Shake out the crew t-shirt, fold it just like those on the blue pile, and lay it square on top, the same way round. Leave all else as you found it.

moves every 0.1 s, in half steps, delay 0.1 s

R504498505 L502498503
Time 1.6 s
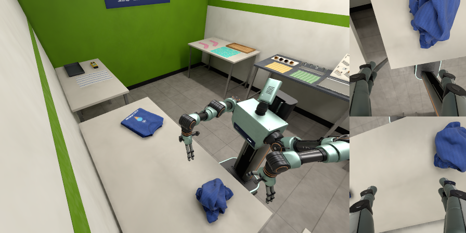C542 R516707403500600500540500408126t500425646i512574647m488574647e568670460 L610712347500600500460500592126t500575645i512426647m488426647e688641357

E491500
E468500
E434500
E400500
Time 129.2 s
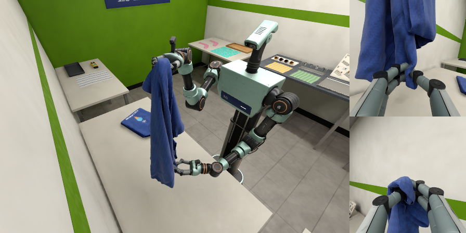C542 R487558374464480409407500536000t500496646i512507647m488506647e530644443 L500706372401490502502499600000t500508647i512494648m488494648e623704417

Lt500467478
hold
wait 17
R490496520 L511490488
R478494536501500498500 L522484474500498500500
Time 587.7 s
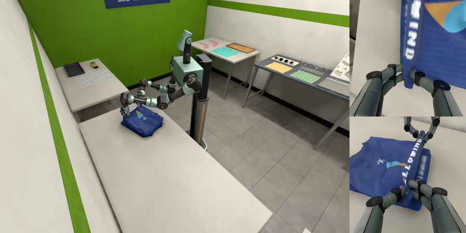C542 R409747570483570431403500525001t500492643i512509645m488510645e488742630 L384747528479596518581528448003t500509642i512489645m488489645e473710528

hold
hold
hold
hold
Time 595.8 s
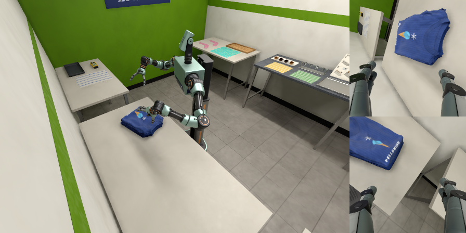C542 R401710617462580454407469522126t500425645i512574646m488574647e466702697 L442707482450572547567567468126t500575646i512426647m488426647e545696451

hold
R505498504
L504498501
L504498501
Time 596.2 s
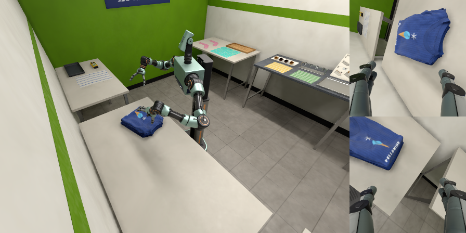C542 R401710617462581454407469522126t500425645i512574646m488574647e467701698 L442707482449572547567567468126t500575646i512426647m488426647e545695451

R501498503
hold
hold
R504498501
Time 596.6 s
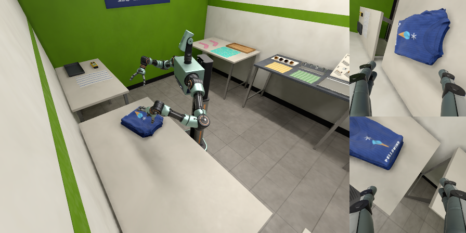C542 R401710618462580454407469522126t500425645i512574646m488574647e467701699 L442707482450572547567567468126t500575646i512426647m488426647e545695451

hold
hold
hold
hold
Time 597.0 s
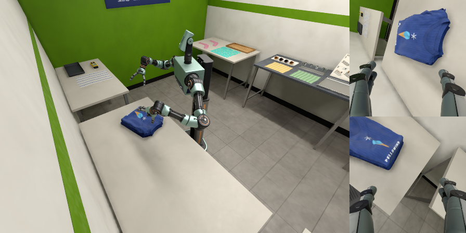C542 R401710618462580454407469522126t500425645i512574646m488574647e467701699 L442707482450572547567567468126t500575646i512426647m488426647e545695451

hold
hold
hold
hold
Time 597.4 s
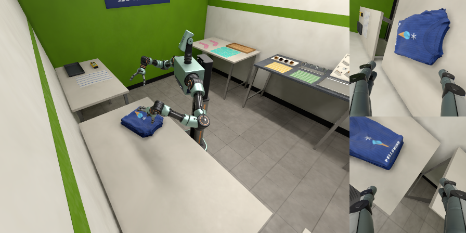C542 R401710618462581454407469522126t500425645i512574646m488574647e467701699 L442707482450572547567567468126t500575646i512426647m488426647e545695451

done
